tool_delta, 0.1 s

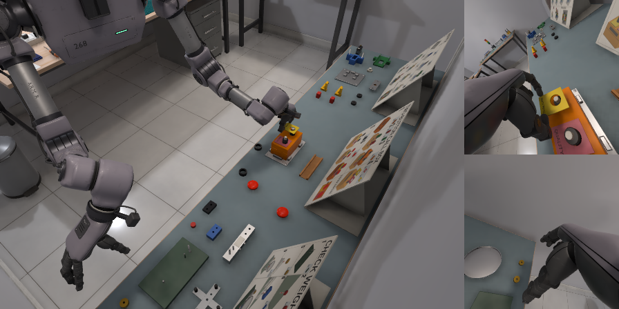R -311 681 298, 6 99 -10, -76 -2 -65, 96, tips 15 -12 123, 26 105 124, 5 106 125, -16 106 122, -40 102 103. L 194 829 927, 0 100 0, -48 0 -88, 23, tips 15 -20 109, 23 -72 110, 5 -44 63, -12 -42 56, -28 -40 51. Base. Camera 1720, -2 73 68, 100 2 0

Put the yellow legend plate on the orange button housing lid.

R500500500 L501500504500500500485t503479493i499520491m500500500r500500500l500500500 B500500500
